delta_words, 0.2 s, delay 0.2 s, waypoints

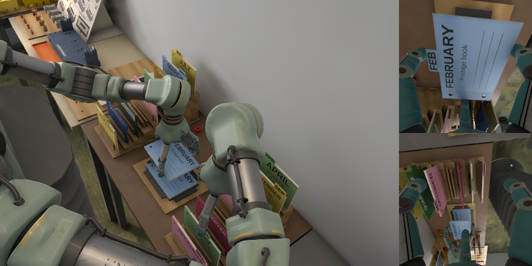R 77 616 374, 0 100 0, -100 0 1, 138, tips 0 -77 147, 67 38 147, -67 39 147. L -39 768 633, -1 100 1, -35 1 -94, 138, tips 0 83 143, 62 -37 147, -64 -39 147. Base. Camera 870, 4 73 68, 100 -5 0

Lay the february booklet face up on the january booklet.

R right 0t500499499i500500500m500500500 L left 1 down 46 near 1 close 14t500499501i498502501m501501501 B500500500
